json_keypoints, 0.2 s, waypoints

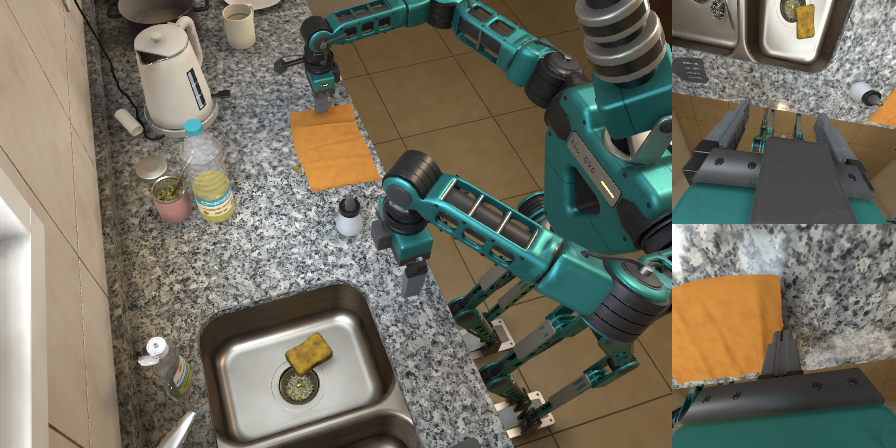R 463 -505 935, -1 1 -100, -2 -100 -1, 2. L 497 79 1136, 0 0 -100, 0 -100 0, 94. Camera 728 509 1929, -16 -55 -82, -96 29 -1
{"right": {"points": [463.7, -507.1, 1054.7, 462.8, -494.6, 934.9, 462.3, -516.2, 934.6]}, "left": {"points": [497.3, 79.2, 1256.2, 497.2, 22.2, 1136.2, 497.2, 136.2, 1136.2]}}

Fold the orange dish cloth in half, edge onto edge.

{"right": {"points": [465.0, -480.2, 1083.7, 464.2, -471.9, 963.6, 463.8, -491.9, 963.9]}, "left": {"points": [497.2, 79.3, 1256.1, 497.1, 22.3, 1136.1, 497.1, 136.3, 1136.2]}}
